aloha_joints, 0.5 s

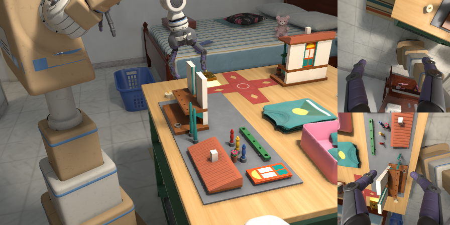R joints 129 40 -129 123 -68 7 7, 374 -319 1074, 16 -9 -98, -92 34 -19, 78, tips 0 -47 146, 0 47 147. L joints 122 44 -110 113 -84 21 -114, 358 309 1109, 0 0 -100, 0 -100 0, 126, tips 0 75 146, 0 -74 147. Torso joints 598. Base. Camera -228 -1121 1457, 47 75 -47, 82 -56 -7
[2.125, 0.776, -1.919, 1.980, -1.462, 0.371, -1.984, 1.00, 0.000, 0.075, 0.146, 0.000, -0.074, 0.147, 2.256, 0.696, -2.253, 2.142, -1.178, 0.129, 0.117, 0.62, 0.000, -0.047, 0.146, 0.000, 0.047, 0.147, 0.598, 0.000, 0.000, 0.000]

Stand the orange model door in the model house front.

[2.127, 0.775, -1.918, 1.979, -1.463, 0.372, -1.984, 1.00, 0.000, 0.075, 0.146, 0.000, -0.074, 0.147, 2.243, 0.948, -2.330, 2.154, -1.225, -0.061, -0.466, 0.62, 0.000, -0.047, 0.146, 0.000, 0.047, 0.147, 0.597, 0.000, 0.000, 0.000]
